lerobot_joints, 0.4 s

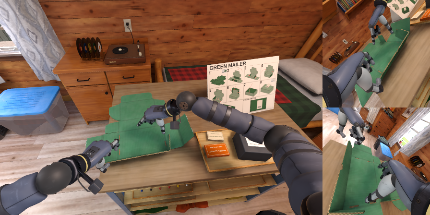R joints 48 39 -60 102 72 -51 -14, 516 -55 100, 3 16 -99, 44 88 16, 72, tips 15 -13 123, 15 105 124, 6 44 74, -10 41 66, -21 39 59. L joints 34 59 -67 133 19 -48 49, 419 112 86, 17 -17 -97, -80 54 -24, 30, tips 16 -16 107, 16 -78 108, 6 -44 74, -10 -40 66, -21 -39 59. Torso joints 759. Base. Head -12 46. Camera 129 -17 632, 68 -15 -72, -22 -98 0
{"right_j1.pos": 48.4, "right_j2.pos": 39.4, "right_j3.pos": -60.4, "right_j4.pos": 102.1, "right_j5.pos": 72.4, "right_j6.pos": -51.5, "right_j7.pos": -14.2, "right_grip.pos": 75, "right_thumb_x.pos": 14.6, "right_thumb_y.pos": -12.5, "right_thumb_z.pos": 122.6, "right_index_x.pos": 15.0, "right_index_y.pos": 105.2, "right_index_z.pos": 123.8, "right_middle_x.pos": 6.4, "right_middle_y.pos": 43.8, "right_middle_z.pos": 74.0, "right_ring_x.pos": -9.7, "right_ring_y.pos": 40.5, "right_ring_z.pos": 65.8, "right_little_x.pos": -21.4, "right_little_y.pos": 39.0, "right_little_z.pos": 59.5, "left_j1.pos": 33.9, "left_j2.pos": 58.6, "left_j3.pos": -66.5, "left_j4.pos": 132.8, "left_j5.pos": 19.0, "left_j6.pos": -47.7, "left_j7.pos": 48.6, "left_grip.pos": 31, "left_thumb_x.pos": 16.3, "left_thumb_y.pos": -16.0, "left_thumb_z.pos": 106.9, "left_index_x.pos": 16.3, "left_index_y.pos": -78.1, "left_index_z.pos": 107.6, "left_middle_x.pos": 6.3, "left_middle_y.pos": -43.7, "left_middle_z.pos": 74.1, "left_ring_x.pos": -10.2, "left_ring_y.pos": -40.0, "left_ring_z.pos": 65.7, "left_little_x.pos": -21.2, "left_little_y.pos": -38.8, "left_little_z.pos": 59.4, "t1.pos": 759.3, "forward.pos": 0.0, "left.pos": 0.0, "turn_left.pos": 0.0, "pan.pos": -12.5, "tilt.pos": 46.0}

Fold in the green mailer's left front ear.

{"right_j1.pos": 54.7, "right_j2.pos": 30.8, "right_j3.pos": -64.7, "right_j4.pos": 86.5, "right_j5.pos": 82.5, "right_j6.pos": -58.6, "right_j7.pos": -35.3, "right_grip.pos": 75, "right_thumb_x.pos": 14.7, "right_thumb_y.pos": -12.6, "right_thumb_z.pos": 122.6, "right_index_x.pos": 15.0, "right_index_y.pos": 105.4, "right_index_z.pos": 123.9, "right_middle_x.pos": 5.7, "right_middle_y.pos": 43.9, "right_middle_z.pos": 74.1, "right_ring_x.pos": -9.8, "right_ring_y.pos": 40.5, "right_ring_z.pos": 65.8, "right_little_x.pos": -20.7, "right_little_y.pos": 39.2, "right_little_z.pos": 59.8, "left_j1.pos": 40.7, "left_j2.pos": 59.6, "left_j3.pos": -70.4, "left_j4.pos": 129.6, "left_j5.pos": 30.9, "left_j6.pos": -44.9, "left_j7.pos": 36.9, "left_grip.pos": 31, "left_thumb_x.pos": 16.2, "left_thumb_y.pos": -15.5, "left_thumb_z.pos": 106.5, "left_index_x.pos": 16.3, "left_index_y.pos": -78.2, "left_index_z.pos": 107.6, "left_middle_x.pos": 6.6, "left_middle_y.pos": -43.5, "left_middle_z.pos": 74.0, "left_ring_x.pos": -10.3, "left_ring_y.pos": -40.6, "left_ring_z.pos": 64.8, "left_little_x.pos": -21.0, "left_little_y.pos": -39.0, "left_little_z.pos": 58.8, "t1.pos": 759.9, "forward.pos": 0.0, "left.pos": 0.0, "turn_left.pos": 0.0, "pan.pos": -12.5, "tilt.pos": 46.0}
